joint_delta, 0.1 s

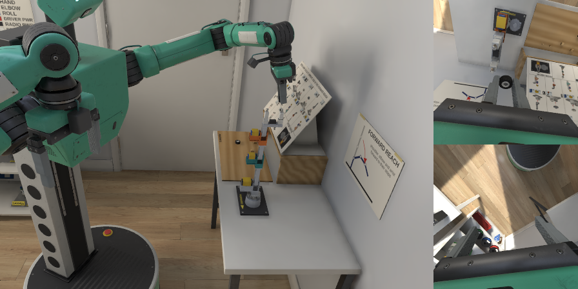R joints 136 69 -96 117 -58 115 -126, 399 -360 525, 1 -1 -100, 0 100 -1, 110. L joints 111 49 -91 92 93 -99 68, 644 321 445, 20 9 -98, -44 90 0, 24. Torso joints 595. Base. Camera 822 -742 903, -30 79 -53, 92 39 6

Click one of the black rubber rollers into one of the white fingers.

R500500500501500499501500 L503466503483506495518476 B500500500
